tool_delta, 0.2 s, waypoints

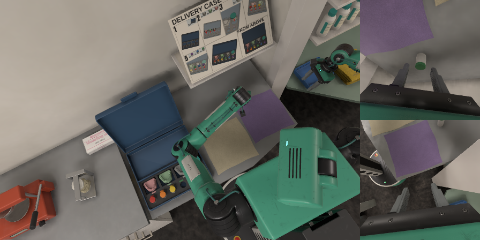R 464 1175 634, -41 91 -12, -27 0 96, 52. L 141 1290 655, 3 87 49, -100 -1 7, 50. Base. Camera 1365, -13 92 37, 99 14 0

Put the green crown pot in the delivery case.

R500500500 L499502507500501500500 B500500500
